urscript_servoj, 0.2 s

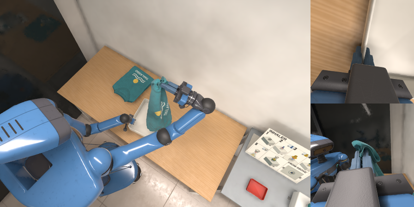R joints 28 86 62 134 -99 -24, 526 -269 1667, -26 94 23, 97 26 0, 8. L joints -37 6 101 -13 -95 46, 459 -6 849, 30 6 -95, 20 -98 0, 8. Torso joints 695. Base. Camera 168 -511 2388, 32 27 -91, 63 -78 0
servoj([0.4809, 1.4973, 1.0744, 2.3317, -1.7351, -0.4170]) # right
rq_move(234) # right
servoj([-0.6439, 0.1069, 1.7664, -0.2293, -1.6577, 0.8034]) # left
rq_move(232) # left
set_torso([0.695])
set_base([0.000, 0.000, 0.0000])

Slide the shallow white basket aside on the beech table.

servoj([0.4798, 1.4978, 1.0733, 2.3321, -1.7338, -0.4178]) # right
rq_move(238) # right
servoj([-0.6436, 0.0390, 1.8375, -0.2254, -1.6577, 0.7860]) # left
rq_move(251) # left
set_base([0.000, 0.000, 0.0001])
